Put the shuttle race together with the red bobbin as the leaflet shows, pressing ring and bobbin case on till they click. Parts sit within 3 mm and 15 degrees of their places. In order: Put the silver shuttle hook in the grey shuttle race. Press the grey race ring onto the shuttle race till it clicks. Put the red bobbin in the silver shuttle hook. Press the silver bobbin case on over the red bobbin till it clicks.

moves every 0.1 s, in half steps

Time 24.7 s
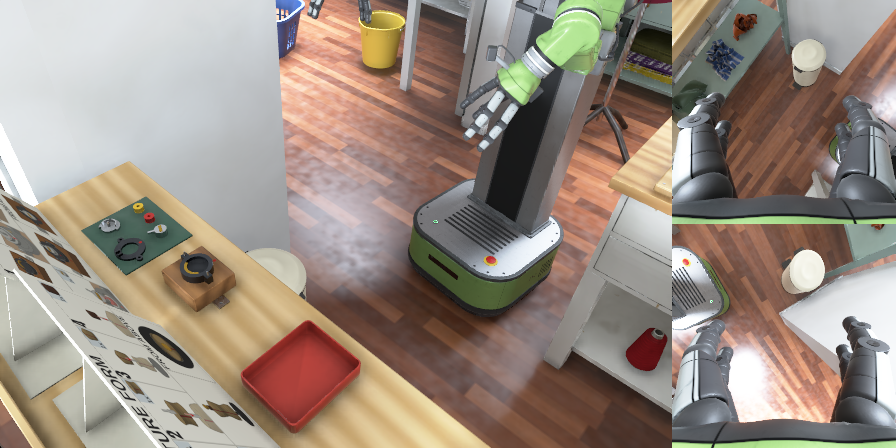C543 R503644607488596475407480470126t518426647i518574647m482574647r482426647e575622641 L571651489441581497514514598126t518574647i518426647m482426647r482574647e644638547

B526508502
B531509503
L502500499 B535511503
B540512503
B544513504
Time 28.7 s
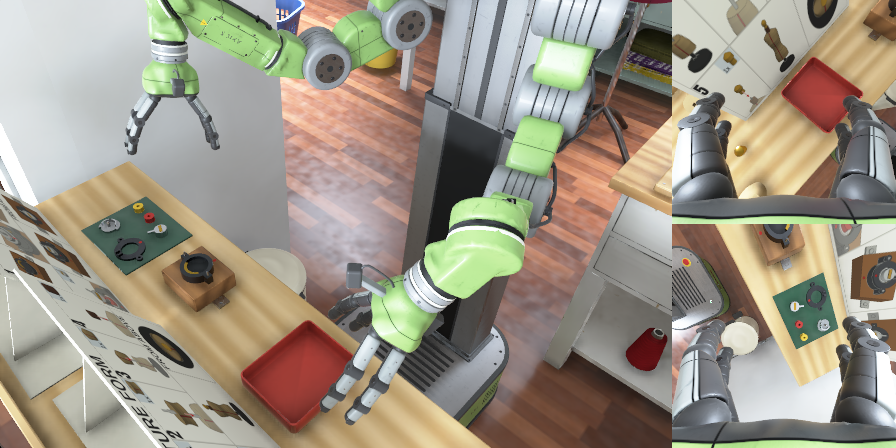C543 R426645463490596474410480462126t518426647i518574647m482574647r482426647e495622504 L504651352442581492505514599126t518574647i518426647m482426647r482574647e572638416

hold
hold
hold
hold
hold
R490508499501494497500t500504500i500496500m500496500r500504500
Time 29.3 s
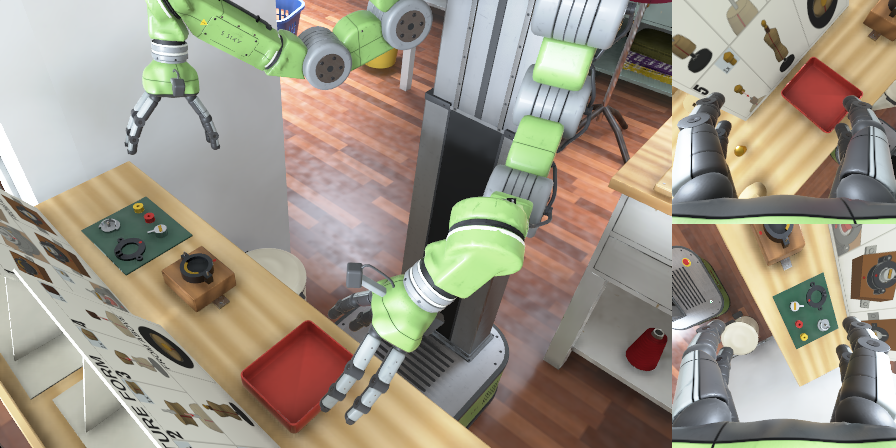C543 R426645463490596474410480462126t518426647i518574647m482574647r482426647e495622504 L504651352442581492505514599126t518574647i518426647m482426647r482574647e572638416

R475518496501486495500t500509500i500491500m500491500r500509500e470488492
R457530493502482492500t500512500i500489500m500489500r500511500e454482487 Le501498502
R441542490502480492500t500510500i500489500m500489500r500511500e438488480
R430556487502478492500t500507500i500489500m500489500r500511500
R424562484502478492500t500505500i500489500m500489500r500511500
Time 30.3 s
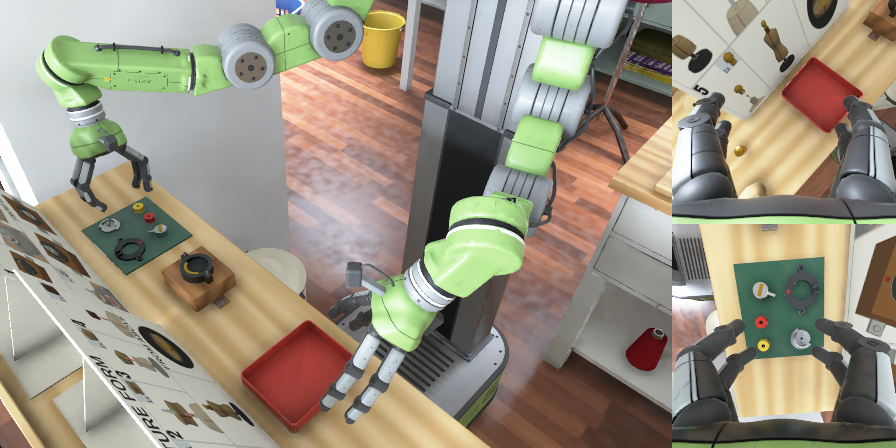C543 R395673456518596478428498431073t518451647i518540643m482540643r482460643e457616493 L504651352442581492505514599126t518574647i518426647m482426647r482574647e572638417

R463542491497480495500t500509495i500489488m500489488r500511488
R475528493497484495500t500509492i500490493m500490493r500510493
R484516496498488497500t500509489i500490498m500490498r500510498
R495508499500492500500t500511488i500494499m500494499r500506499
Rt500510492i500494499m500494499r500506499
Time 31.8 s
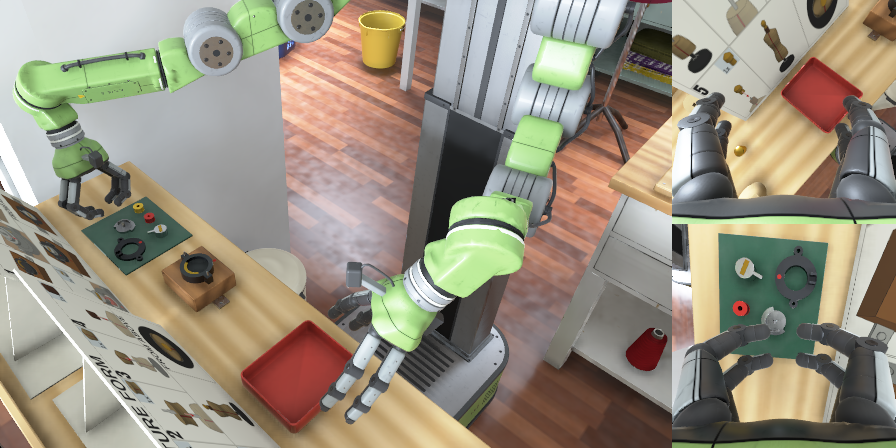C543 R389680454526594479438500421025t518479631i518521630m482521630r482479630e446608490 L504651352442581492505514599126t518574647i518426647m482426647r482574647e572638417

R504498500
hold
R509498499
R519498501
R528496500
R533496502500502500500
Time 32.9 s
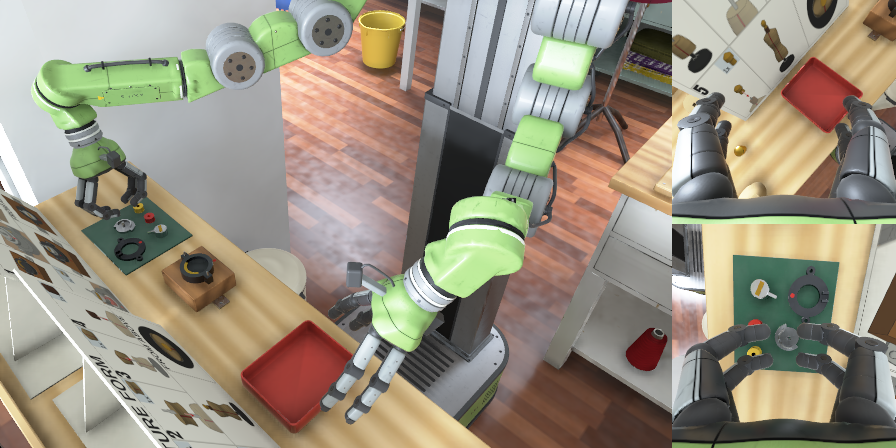C543 R397680454525595479437499422026t518479631i518521630m482521630r482479630e455616492 L504651352442581492505514599126t518574647i518426647m482426647r482574647e572638416

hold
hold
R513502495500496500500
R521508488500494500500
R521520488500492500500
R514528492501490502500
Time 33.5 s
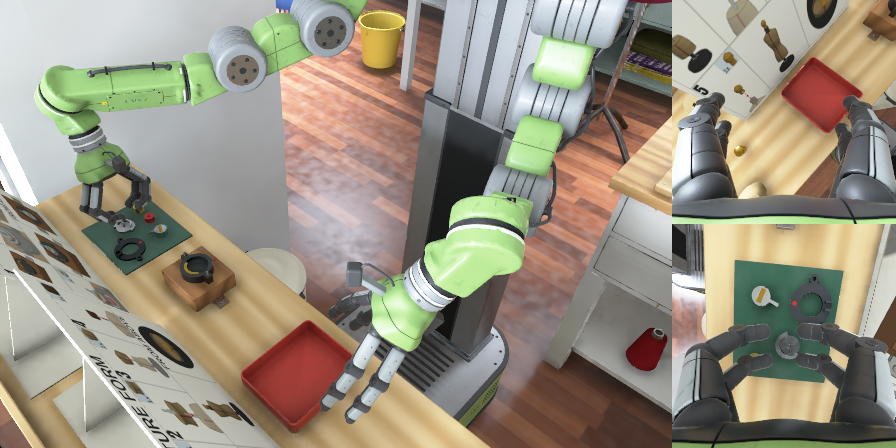C543 R400682452526595480440500420026t518479631i518521630m482521630r482479630e456617491 L504651352442581492505514599126t518574647i518426647m482426647r482574647e572638417

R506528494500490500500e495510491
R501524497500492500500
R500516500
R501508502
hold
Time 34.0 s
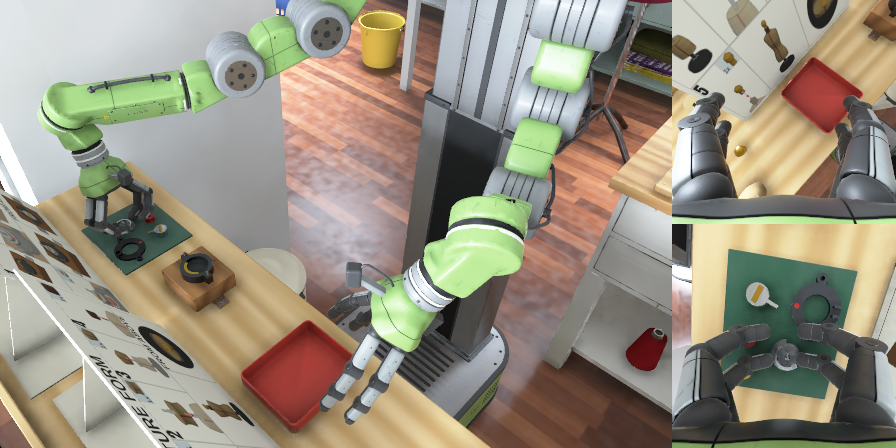C543 R400688452527595482445500417026t518479631i518521630m482521630r482479630e455619490 L504651352442581492505514599126t518574647i518426647m482426647r482574647e572638416

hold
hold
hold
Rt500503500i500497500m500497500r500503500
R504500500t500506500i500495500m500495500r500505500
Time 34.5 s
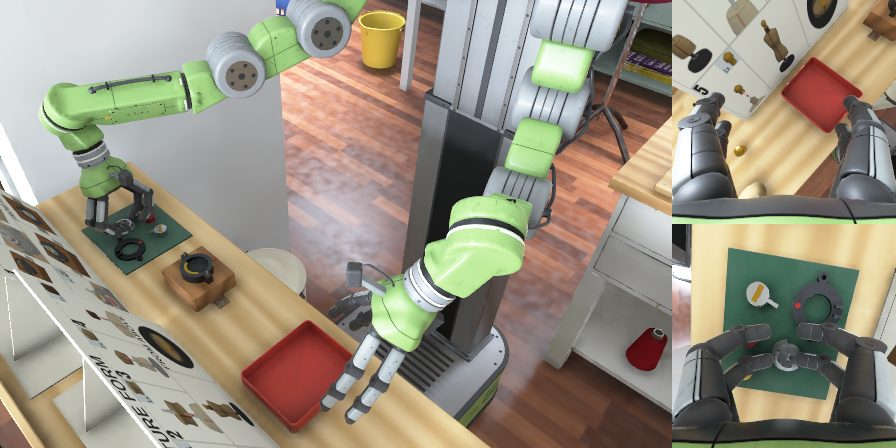C543 R400688452527595482445500417023t518481631i518520630m482520630r482480630e455619490 L504651352442581492505514599126t518574647i518426647m482426647r482574647e572638416

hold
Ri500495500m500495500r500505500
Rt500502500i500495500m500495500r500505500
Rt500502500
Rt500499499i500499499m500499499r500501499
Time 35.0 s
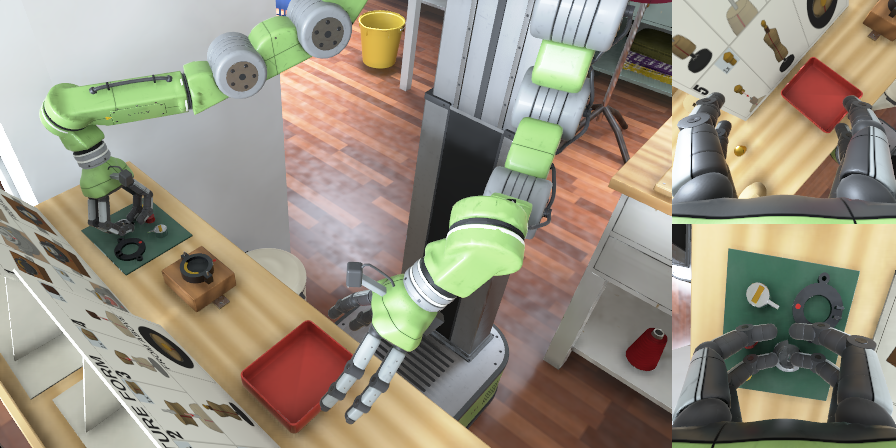C543 R400688452527595482445500417010t518486631i518513630m482515631r482485631e456619490 L504651352442581492505514599126t518574647i518426647m482426647r482574647e572638416

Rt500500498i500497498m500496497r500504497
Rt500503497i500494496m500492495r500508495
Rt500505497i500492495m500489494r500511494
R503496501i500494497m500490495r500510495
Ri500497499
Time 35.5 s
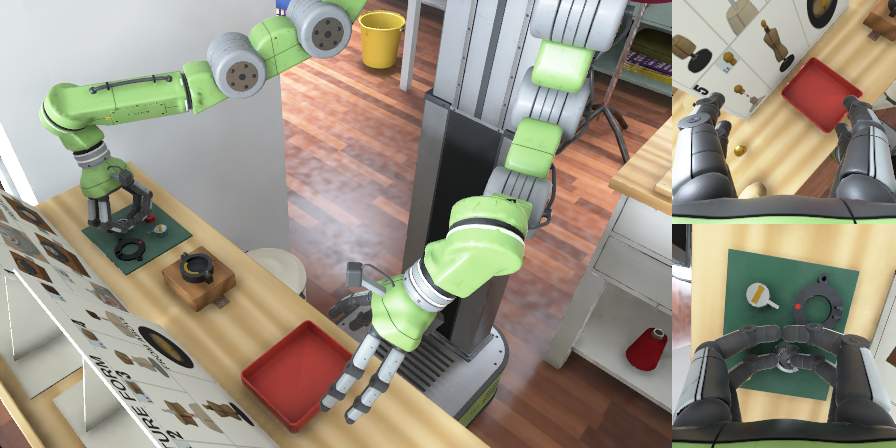C543 R401688452527595482445500417000t518490627i518505626m482514630r482485630e456619490 L504651352442581492505514599126t518574647i518426647m482426647r482574647e572638416

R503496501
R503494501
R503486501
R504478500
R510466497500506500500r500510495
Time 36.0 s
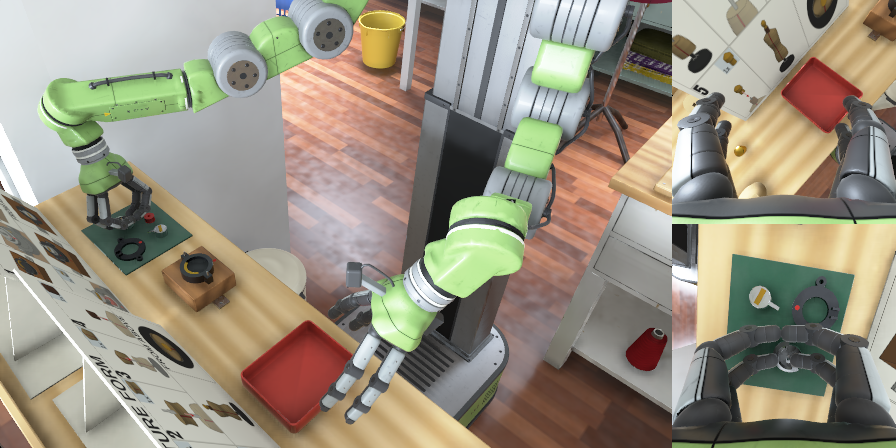C543 R401685451527595482444500417000t518490627i518505626m482514630r482485630e456619490 L504651352442581492505514599126t518574647i518426647m482426647r482574647e572638416

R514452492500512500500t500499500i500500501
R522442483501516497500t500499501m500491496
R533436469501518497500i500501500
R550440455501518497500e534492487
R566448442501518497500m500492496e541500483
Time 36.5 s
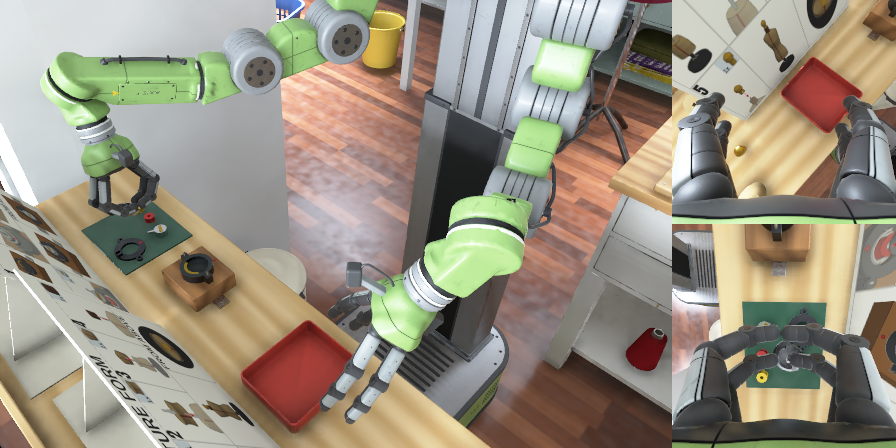C543 R409670443524595478432500427001t518489628i518506626m482514630r482485630e463617489 L504651352442581492506514599126t518574647i518426647m482426647r482574647e572638416

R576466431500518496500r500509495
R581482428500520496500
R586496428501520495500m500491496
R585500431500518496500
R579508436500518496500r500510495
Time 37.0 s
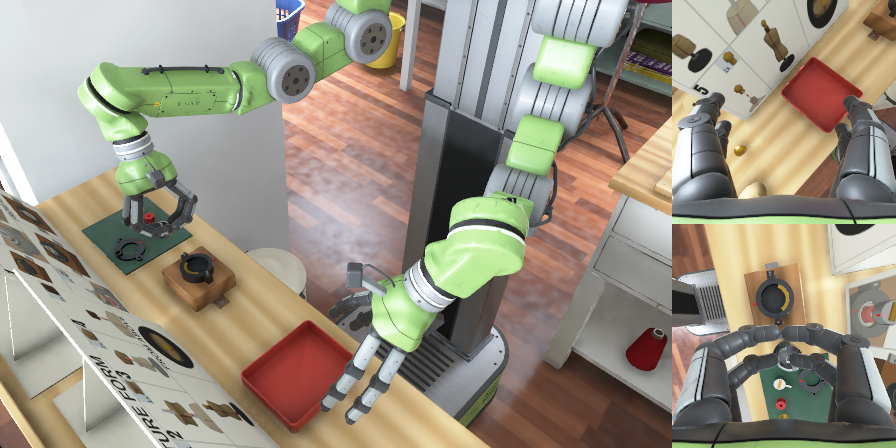C543 R431667425522594475420503440001t518489628i518506626m482514630r482485630e477619486 L505651352442581492505514599126t518574647i518426647m482426647r482574647e572637417

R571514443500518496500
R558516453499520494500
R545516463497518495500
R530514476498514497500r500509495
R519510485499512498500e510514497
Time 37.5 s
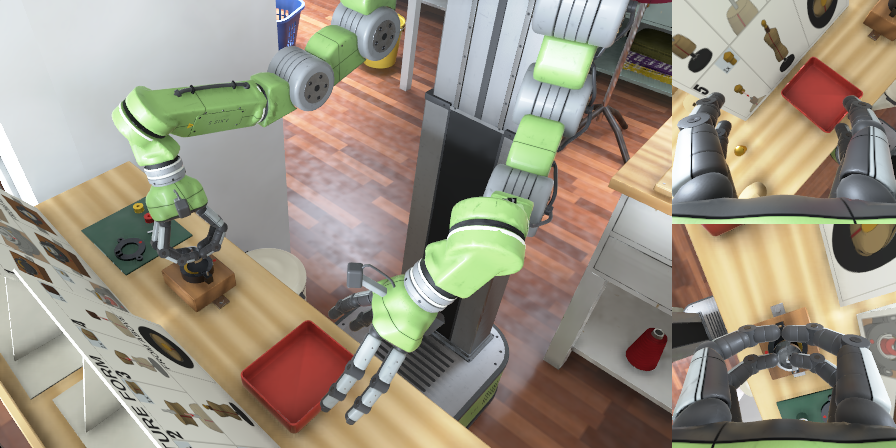C543 R443671414521593471412506453001t518489628i518506626m482514630r482485630e485623484 L505651352442581492505514599126t518574647i518426647m482426647r482574647e572637417

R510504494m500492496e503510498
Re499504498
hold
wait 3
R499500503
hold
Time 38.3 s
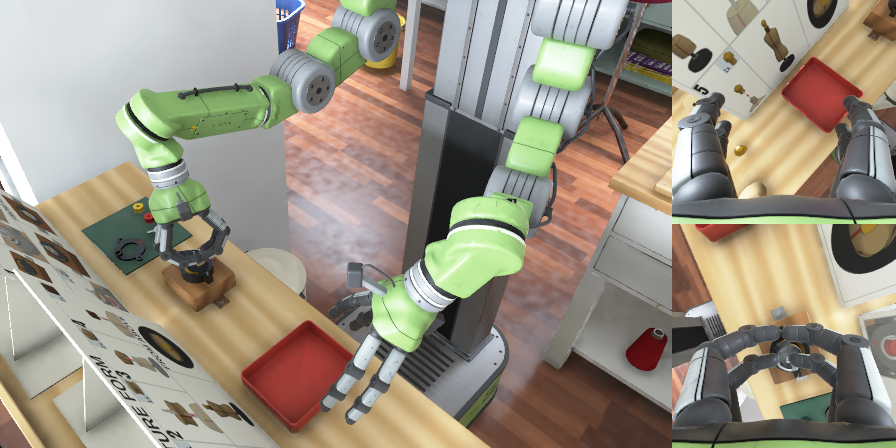C543 R443672414521593471411506455001t518489628i518506626m482514630r482485630e486624484 L505651352442581492505514599126t518574647i518426647m482426647r482574647e572638416

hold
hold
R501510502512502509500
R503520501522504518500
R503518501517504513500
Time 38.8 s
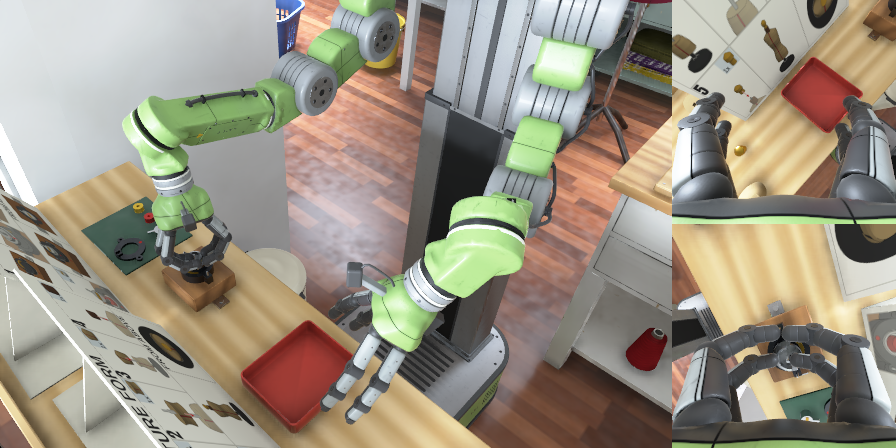C543 R443675414514597479410504457001t518489628i518506626m482514630r482485630e487624483 L505651352442581492505514599126t518574647i518426647m482426647r482574647e572638416

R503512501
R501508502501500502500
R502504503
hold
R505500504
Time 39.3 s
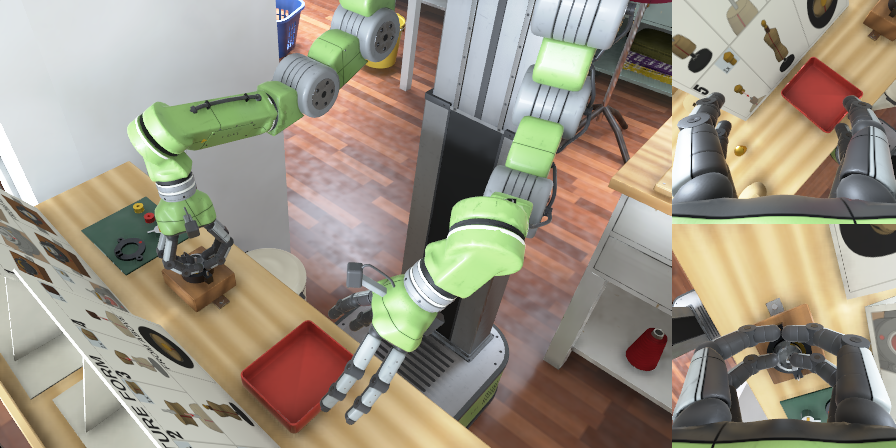C543 R443677414512597481410503457001t518489628i518506626m482514630r482485630e488625482 L505651352442581492505514599126t518574647i518426647m482426647r482574647e572638416

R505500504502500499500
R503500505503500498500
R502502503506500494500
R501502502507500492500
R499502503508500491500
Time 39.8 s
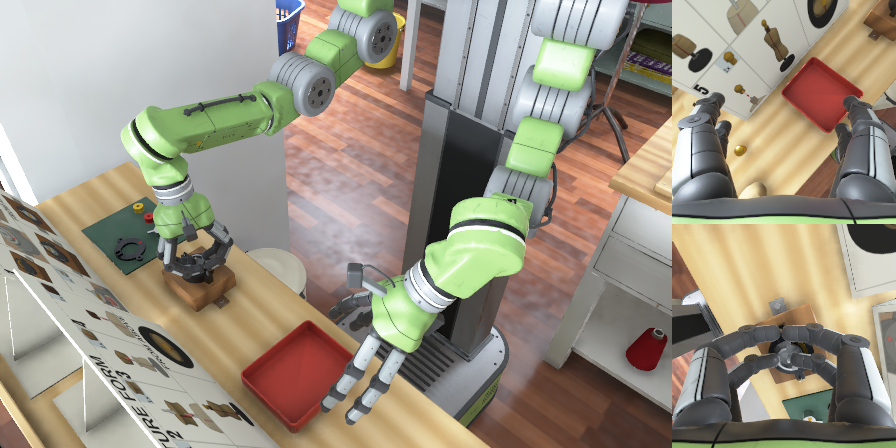C543 R444677414517597485410509457001t518489628i518506626m482514630r482486630e486623481 L505651352442581492505514599126t518574647i518426647m482426647r482574647e572638416

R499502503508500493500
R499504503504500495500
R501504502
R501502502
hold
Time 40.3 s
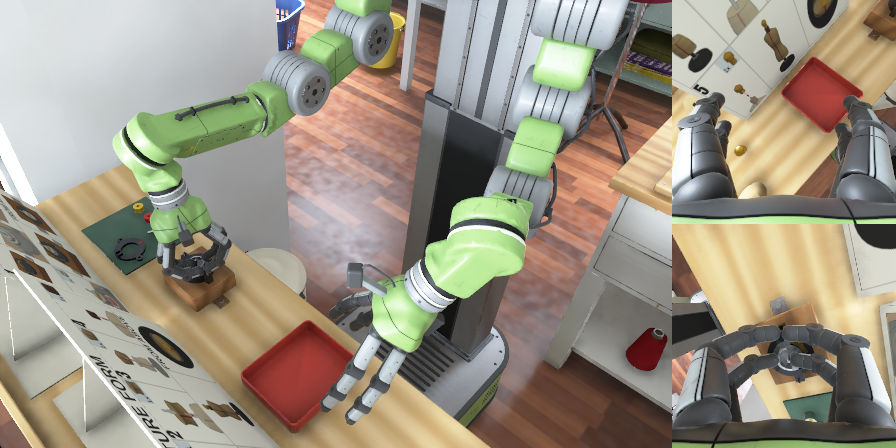C543 R443678414520597488410513457001t518489628i518506626m482514630r482486630e484622478 L505651352442581492505514599126t518574647i518426647m482426647r482574647e572638416

hold
R501500502t500499500i500501501m500493496r500507496
Rt500495501i500507502m500498498r500502498
Rt500491502i500513504m500504500r500496500
Rt500491503i500513504m500507501r500493501
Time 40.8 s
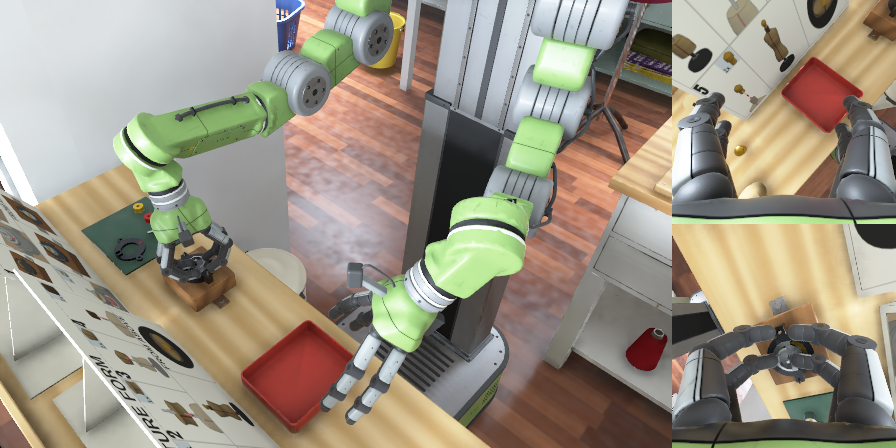C543 R443679414520597488410513457016t518483629i518514629m482516630r482484630e484622478 L505651352442581492505514599126t518574647i518426647m482426647r482574647e572638416

Rm500507502r500493501
Rt500498501m500504501
Rm500503501r500499500
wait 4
Rm500502501
hold
hold
R499492503t500495500i500505500m500508501r500495500
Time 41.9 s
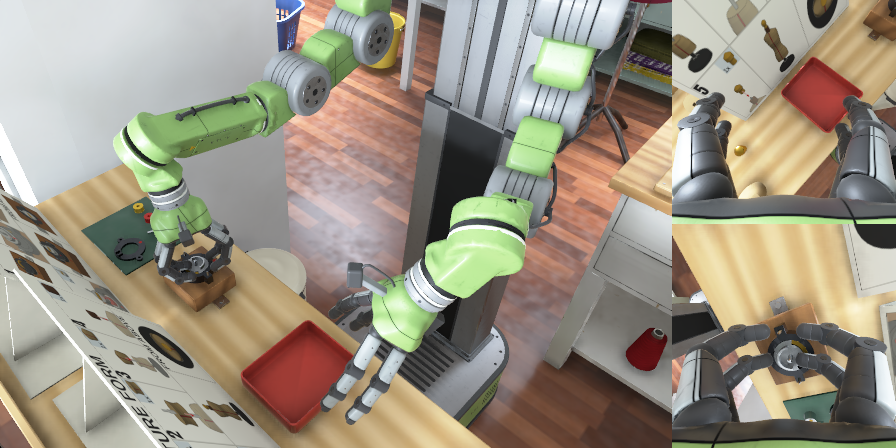C543 R443678414520597488410513458025t518479631i518520631m482520630r482479631e484622478 L505651352442581492505514599126t518574647i518426647m482426647r482574647e572638416

R499482505t500489500i500511500m500515500r500489500
R495470507502496503500t500487504i500514504m500516504r500486504
R486460512501492506500m500509504
R471456521501490506500t500495503m500503503
R453460534502488508500
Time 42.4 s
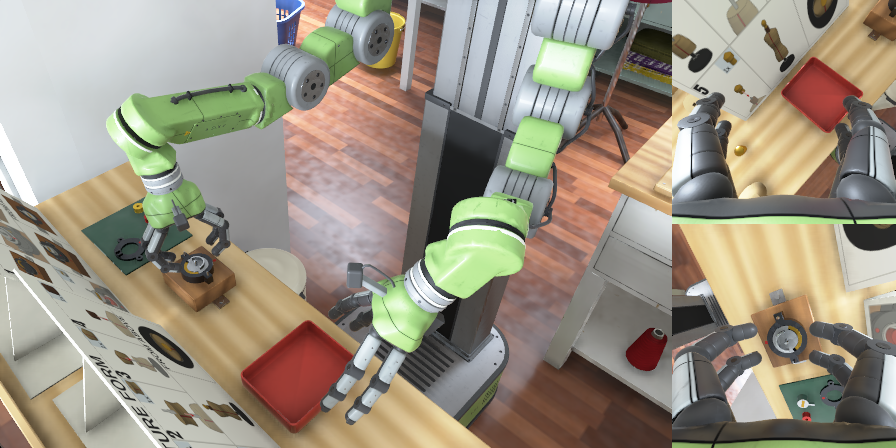C543 R440671417517598489412510453054t518465635i518535635m482537635r482465635e483618479 L505651352442581492505514599126t518574647i518426647m482426647r482574647e572638416

R433472543503486510500
R420488550502486508500e460496502 Le499498498
R413500554502486508500e456504504 Le499496498
R413508557503486510500
R415518558503486510500
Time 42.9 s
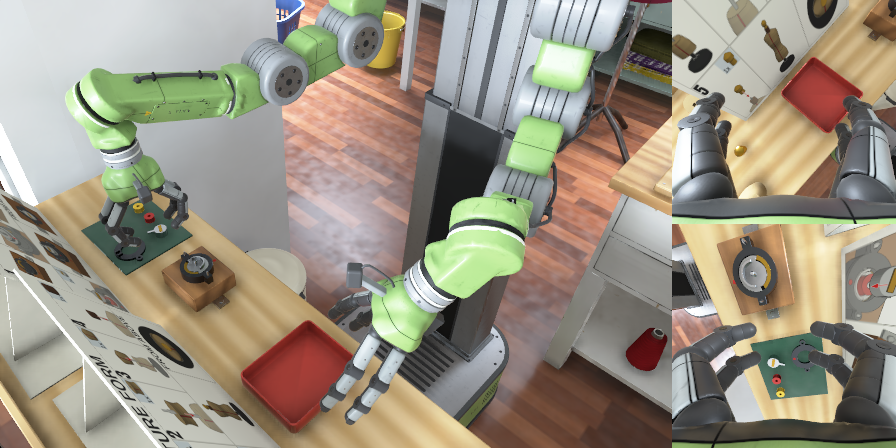C543 R419668429511599493418505443055t518464635i518535635m482536635r482465635e473617480 L504651352442581492505514599126t518574647i518426647m482426647r482574647e572638416

R421528555503488510500
R433538548503488510500
R444542539504486511500
R458542531504486511500
R469538522503486510500
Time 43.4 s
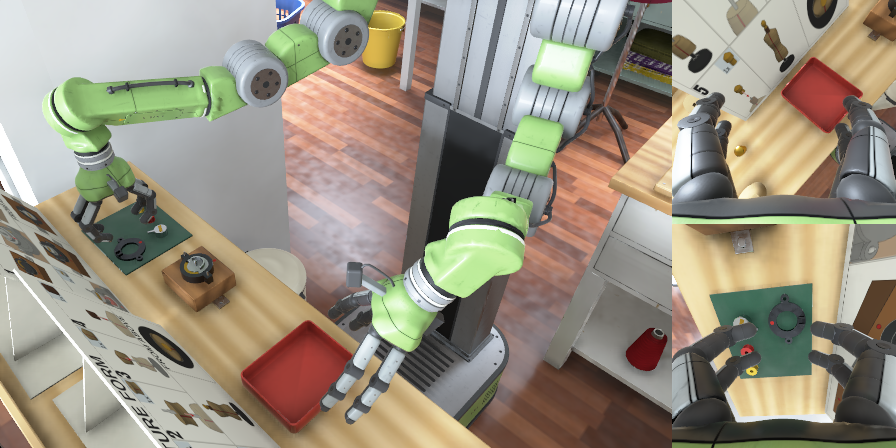C543 R401678441504600498426502433055t518464635i518535635m482536635r482465635e465619482 L504651352442581492505514599126t518574647i518426647m482426647r482574647e572638417

R480530514503488510500
R491520508502492508500
hold
R503502501
hold
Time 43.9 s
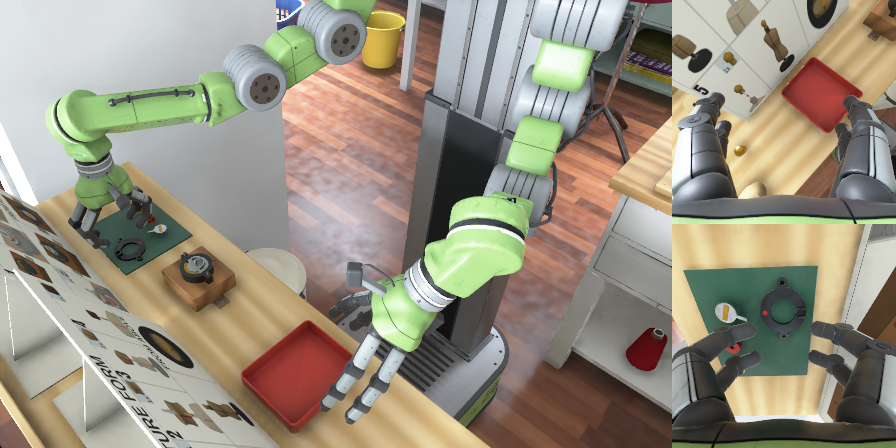C543 R398683443500600499430499429055t518464635i518535635m482536635r482465635e464622482 L505651352442581492505514599126t518574647i518426647m482426647r482574647e572638417

hold
hold
hold
R506498503500520500500
R513498502500544500500
R517498502500562500500
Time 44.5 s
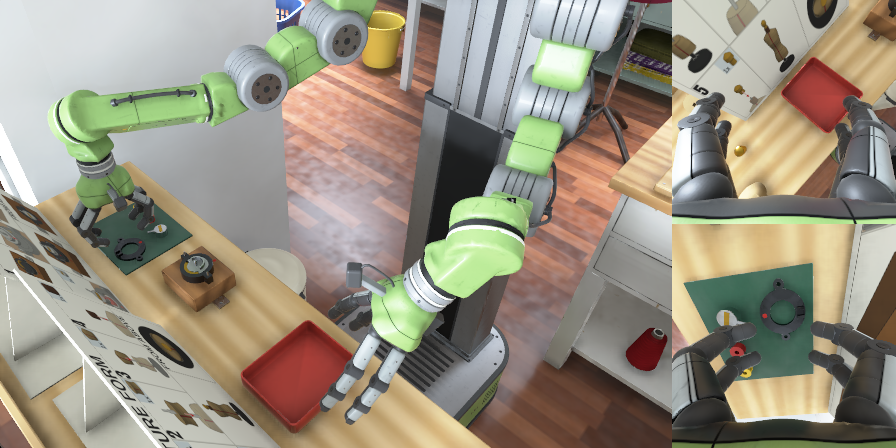C543 R399683443500600499420499440055t518464635i518535635m482536635r482465635e465622483 L504651352442581492505514599126t518574647i518426647m482426647r482574647e572638417

R518498503500570500500
R521498504500574500500
R523498503500576500500
R520498502500576500500e513506502 Le499498498
R518500503500576500500
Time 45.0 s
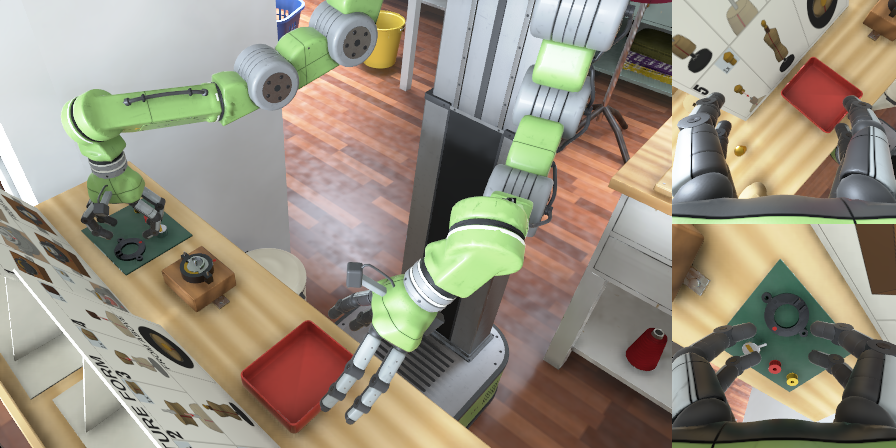C543 R403683443499600500400499504055t518464635i518535635m482536635r482465635e470623484 L505651352442581492505514599126t518574647i518426647m482426647r482574647e572637417

R515500503500576500500
R513500502500572500500
R508498502500560500500
R505498501500546500500
R504498500500526500500
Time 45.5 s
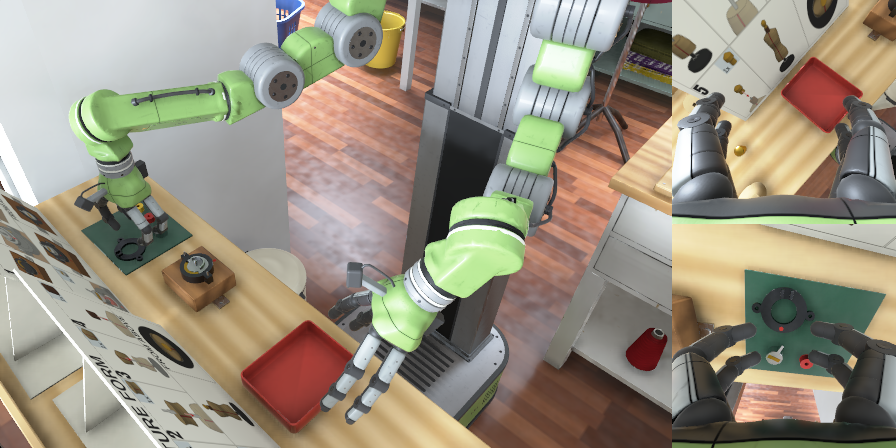C543 R406683444499600500419499559055t518464635i518535635m482536635r482465635e472622485 L505651352442581492505514599126t518574647i518426647m482426647r482574647e572637417

hold
hold
R501498502
R500498500
R492500491
R486504480
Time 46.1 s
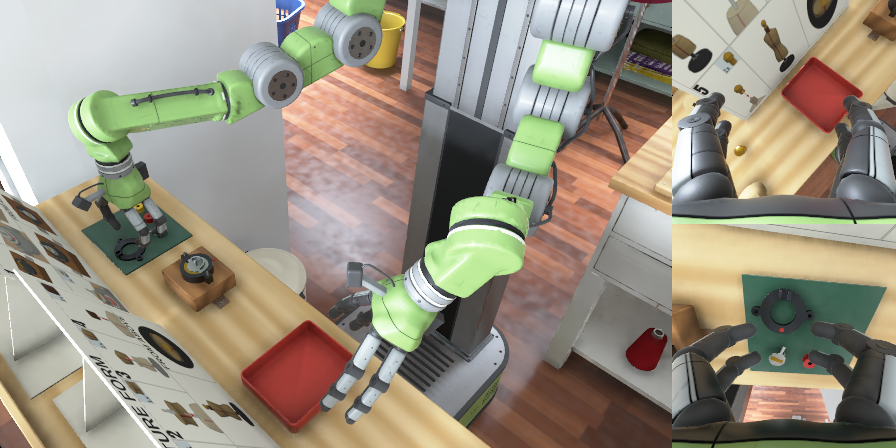C543 R405683443499600500421499562055t518464635i518535635m482536635r482465635e471621484 L505651352442581492505514599126t518574647i518426647m482426647r482574647e572637417

R484514477
R486524480
R493528488
R498524497
R504518502
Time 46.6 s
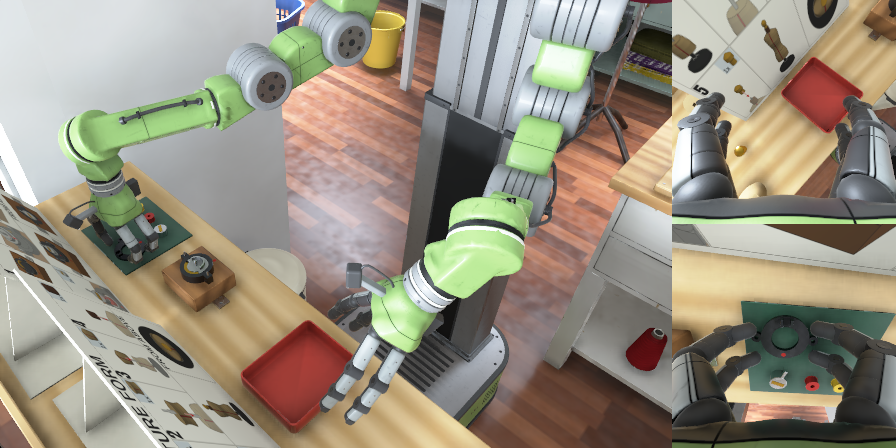C543 R402690438500600501421499562055t518464635i518535635m482536635r482465635e467620481 L504651352442581492505514599126t518574647i518426647m482426647r482574647e572637417

R502510503
R504506502
hold
hold
R501504502t500502498i500497496m500496496r500503496
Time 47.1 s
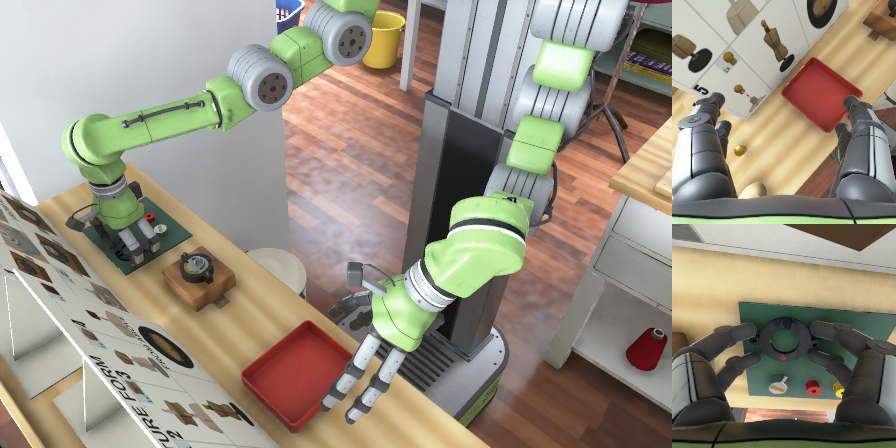C543 R402691439499600500421499562054t518465635i518535635m482536635r482465635e467621481 L505651352442581492505514599126t518574647i518426647m482426647r482574647e572637417

Rt500506496i500495496m500494496r500505496
Ri500495497r500505497
R501500502t500503498i500496499m500496499r500505499
Ri500495499m500496499r500505499
Rt500501500i500494500m500495500r500505500
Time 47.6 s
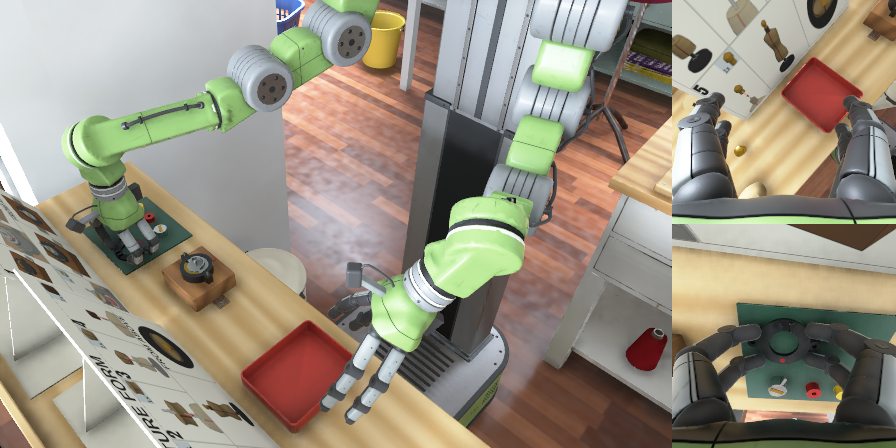C543 R402692439499600500421499562043t518470631i518529631m482529631r482471631e467621481 L504651352442581492505514599126t518574647i518426647m482426647r482574647e572637417

Rt500502500i500499500m500499500r500501500
Ri500499499
Rt500505499i500495498m500496498r500505498
R501496502t500506498i500491497m500492497r500508497
R503488501t500508497i500489496m500490496r500510496
R504478500
R509466499
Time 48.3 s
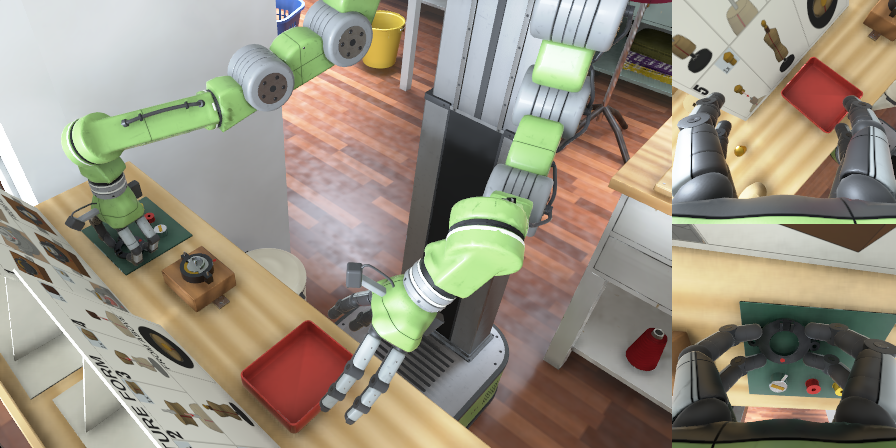C543 R402690439499600500421499562042t519471631i518529631m482529631r482472631e468620481 L504651352442581492505514599126t518574647i518426647m482426647r482574647e572637417

R512454498i500490496r500509497
R520440491
R528430484e512482493
R548432470e522486490
R568442459e531488487 Le499502498
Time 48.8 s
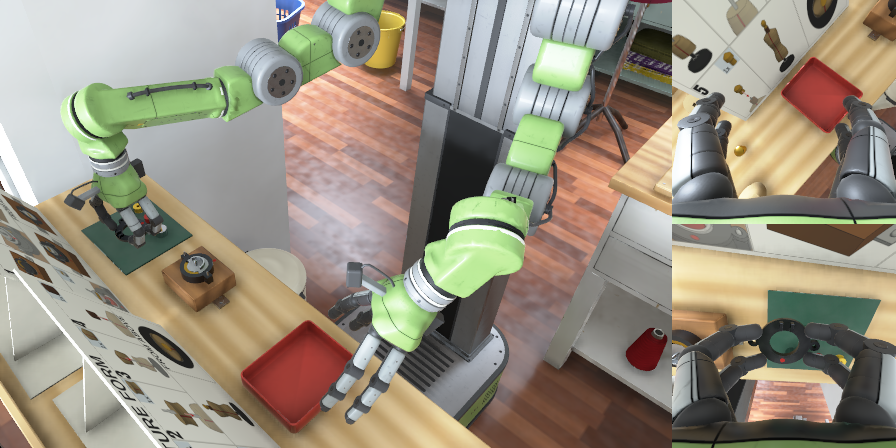C543 R409674435499600500421499562042t519471631i518529631m482529631r482472631e472617481 L504651352442581492506514599126t518574647i518426647m482426647r482574647e572637417

R583462452
R592482452
R590498456
R582508462
R569512467
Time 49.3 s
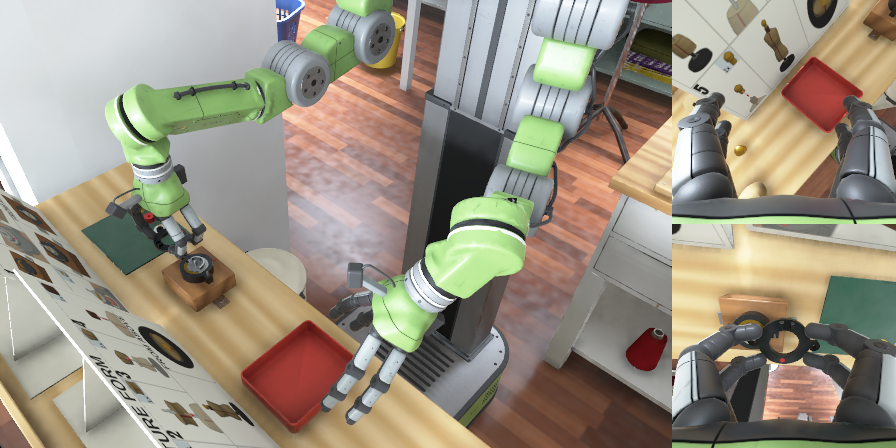C543 R431670423498600500421498562042t519471631i518529631m482529631r482472631e485618479 L505651352442581492505514599126t518574647i518426647m482426647r482574647e572637417

R554514474
R535514485
R521514493
R510508497499500498500
hold
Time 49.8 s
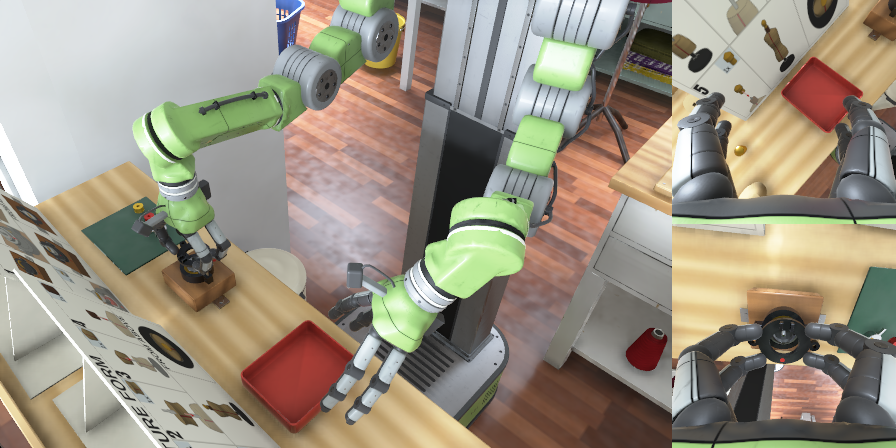C543 R440674419499600501421499562042t519471631i518529631m482529631r482472631e489619479 L505651352442581492505514599126t518574647i518426647m482426647r482574647e572637417

R501498502
hold
hold
R501506502498498501500
R500512500499496503500
R501514502499496503500
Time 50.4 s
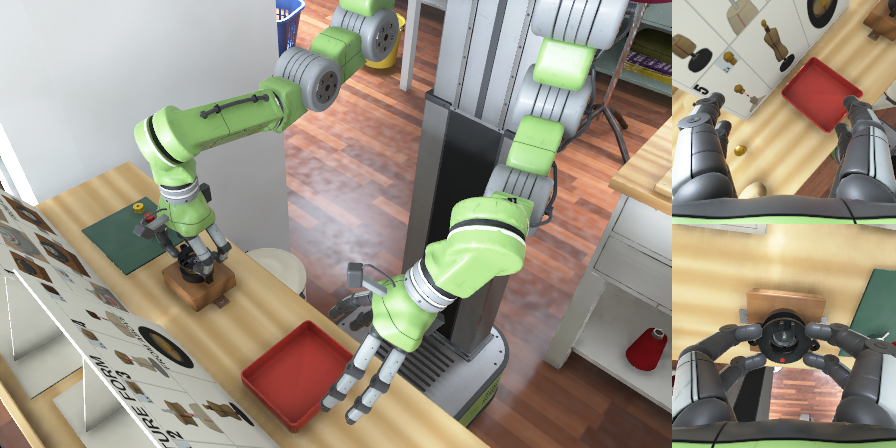C543 R439676418498600500420499560042t519471631i518529631m482529631r482472631e489620479 L505651352442581492505514599126t518574647i518426647m482426647r482574647e572637417

R502510499
R503510501
R501510502
R501512502
R501510502e497510499
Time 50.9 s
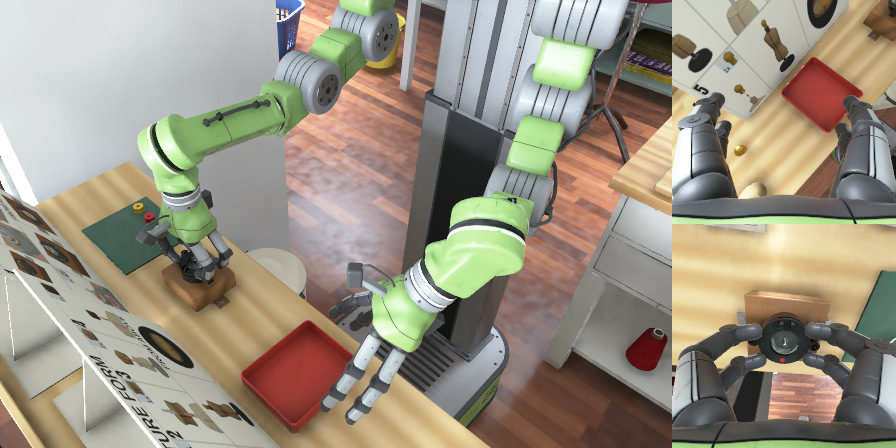C543 R440679418498600500420499560042t519471631i518529631m482529631r482472631e489622479 L505651352442581492505514599126t518574647i518426647m482426647r482574647e572637417

R501508502e499512498 Le498502497
R501506502
R501504502
R501500502
R501496502
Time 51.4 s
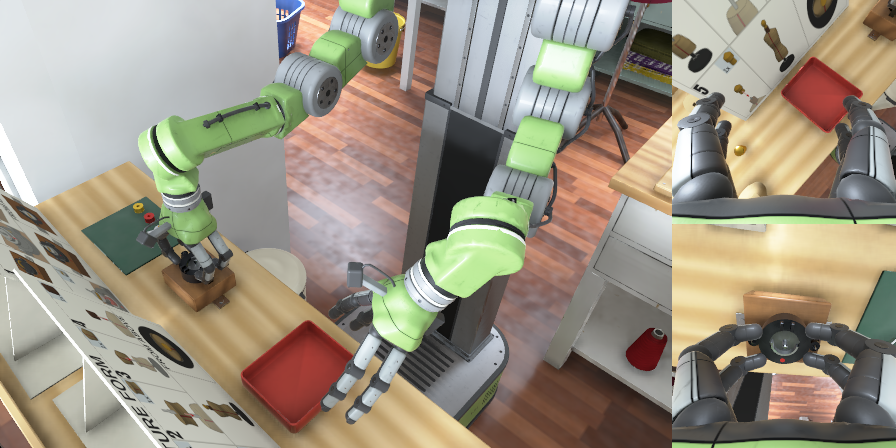C543 R440679418498600500420499560042t519471631i518529631m482529631r482472631e489623479 L505651352442581492505514599126t518574647i518426647m482426647r482574647e572638416

R501492502
hold
hold
Rt500506497i500492497m500492497r500506498
Rt500502499i500497499m500497499r500502499
Rt500499500i500501500m500501500r500499500
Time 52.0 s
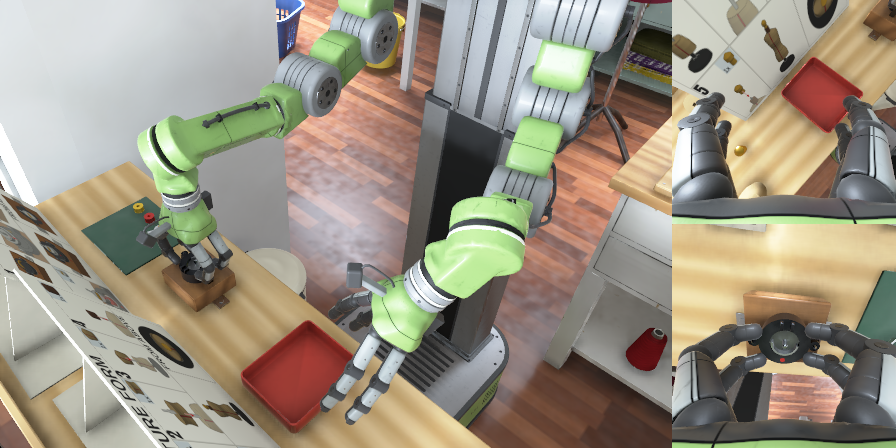C543 R439679418498600500420499560042t519471631i518529631m482529631r482472631e489623479 L504651352442581492505514599126t518574647i518426647m482426647r482574647e572638416

Rt500498500i500502500m500502500
Rt500497500i500503500m500503500r500498500
Rt500496501i500505502m500504502r500495502
Rt500495504i500505504m500505504r500494504
Rr500495504
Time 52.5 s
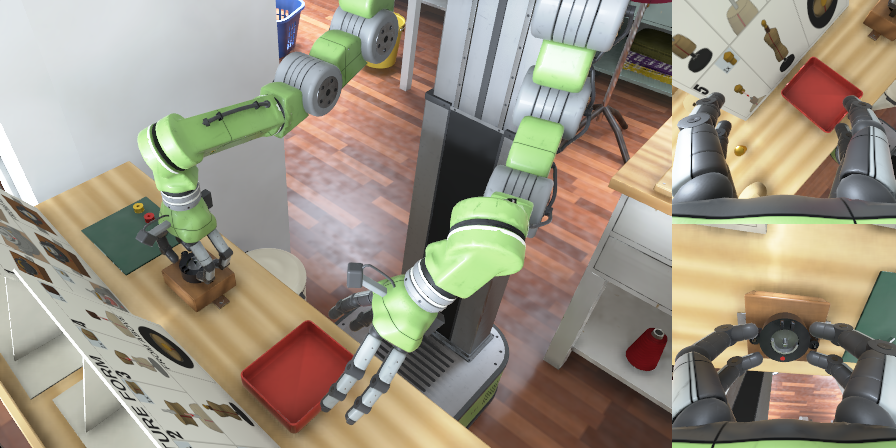C543 R439679418498600500420499560053t519466634i518535634m482535634r482466634e489622479 L505651352442581492505514599126t518574647i518426647m482426647r482574647e572638416

hold
hold
hold
hold
hold
R501492502
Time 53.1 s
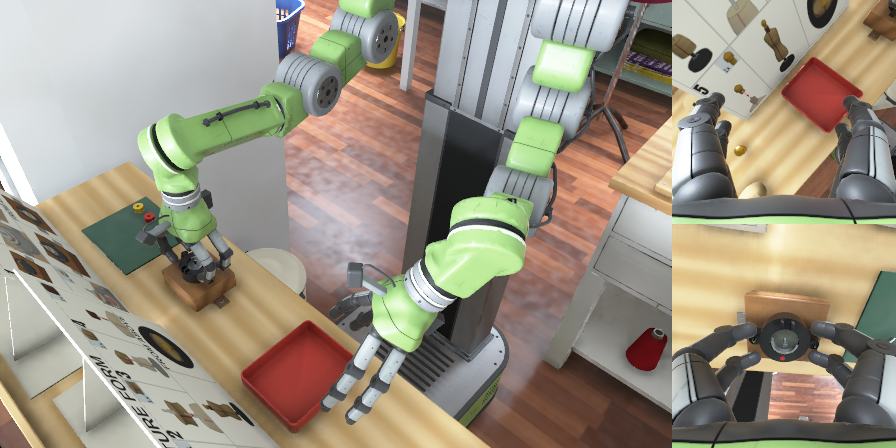C543 R440679418498600500420499560055t519465635i518536635m482536635r482464635e489623479 L505651352442581492505514599126t518574647i518426647m482426647r482574647e572638416

R500482504500502500500
R496468509499512503500
R490460515500524507500
R480458530501532511500
R468462548501538511500
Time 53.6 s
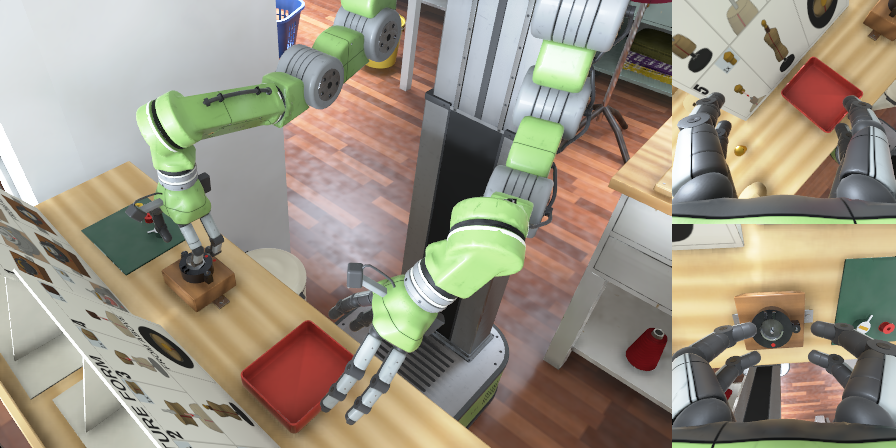C543 R436670423492600500433495574055t519465635i518536635m482536635r482464635e490620481 L505651352442581492505514599126t518574647i518426647m482426647r482574647e572638416

R453474566500542512500
R443488577498542513500
R438500581498540513500
R439508583498540513500
R441518582497540515500
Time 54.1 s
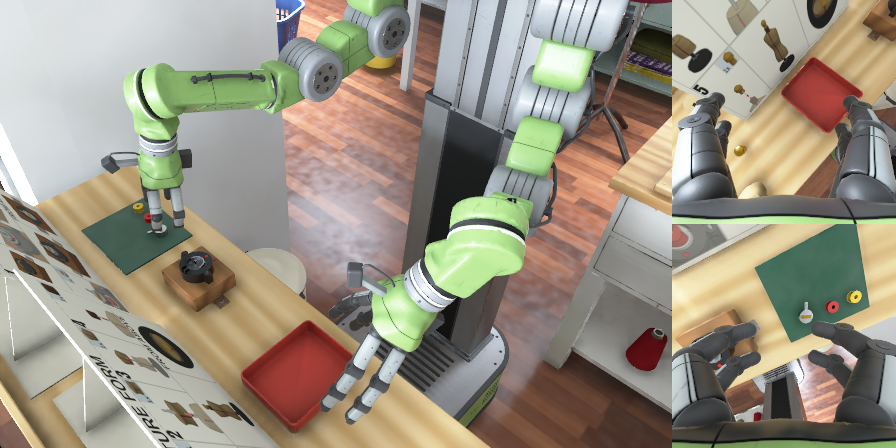C543 R420669443482598503466491594055t519464635i518536635m482536635r482464635e489621489 L505651352442581492506514599126t518574647i518426647m482426647r482574647e572638416

R445528577496540516500
R452534569495540515500
R458536559493540516500
R467538547493540516500
R476534535491538517500
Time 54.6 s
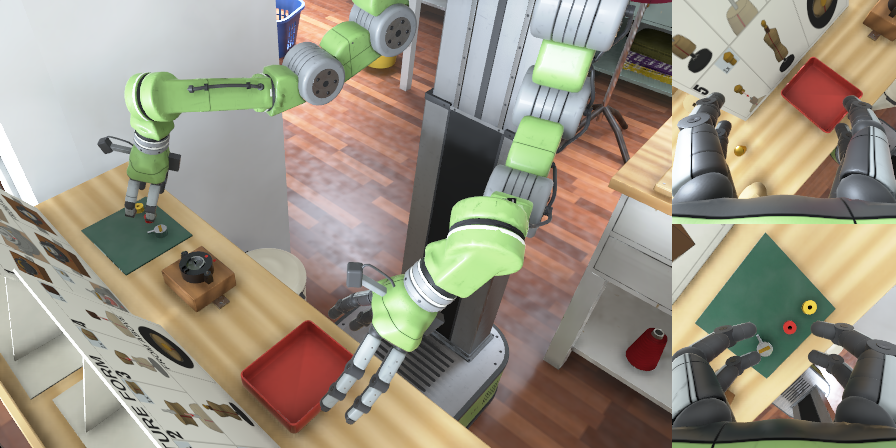C543 R408678459471596506503495600055t519464635i518536635m482536635r482464635e491626496 L504651352442581492505514599126t518574647i518426647m482426647r482574647e572638416

R485528522492530514500
R493520511494522510500
R499508505497514506500
hold
R501500502501500502500
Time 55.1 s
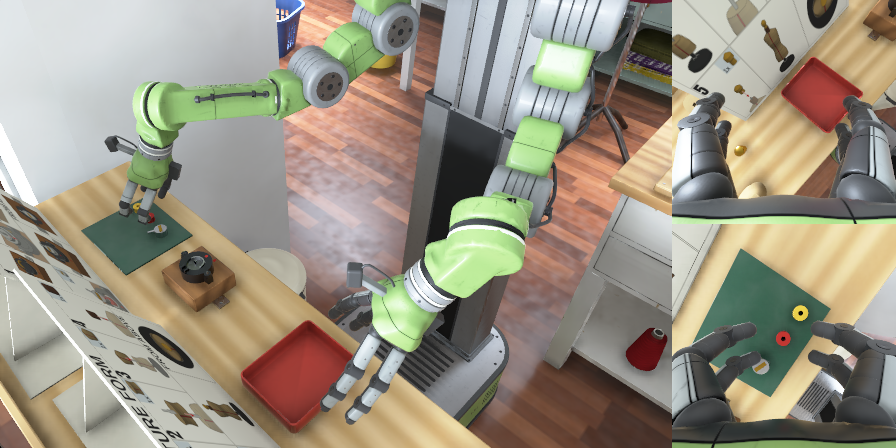C543 R406681461466594506518500598055t519464635i518536635m482536635r482464635e493629498 L505651352442581492505514599126t518574647i518426647m482426647r482574647e572638416

hold
hold
R491502501t500502497i500497496m500497496r500503496
R480506505t500509495i500491495m500491495r500509495
R480516505t500502499i500499500m500498500r500501500
